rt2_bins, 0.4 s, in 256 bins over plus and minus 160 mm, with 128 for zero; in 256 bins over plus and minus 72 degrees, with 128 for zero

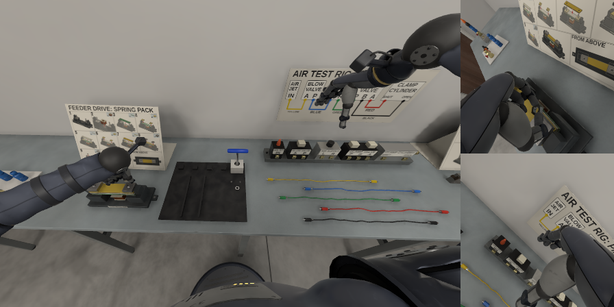R 468 -381 357, 0 0 -100, 100 0 0, 96, tips 15 -12 123, 21 106 124, 4 106 125, -13 107 122, -28 104 102. L 515 329 99, 1 0 -100, -53 -85 0, 5, tips 18 -32 106, 18 -60 108, 7 -45 63, -10 -43 56, -22 -42 51. Base. Camera 128 -14 620, 65 -12 -75, -18 -98 0

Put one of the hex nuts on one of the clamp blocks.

0 128 128 128 128 128 128 0 128 128 128 128 128 128 128 128 128 128 128 128 128 128 128 129 200 135 128 128 153 255 128 128 128 128 128 128 128 128 128 128 128 128 128 128 128 128 128 128
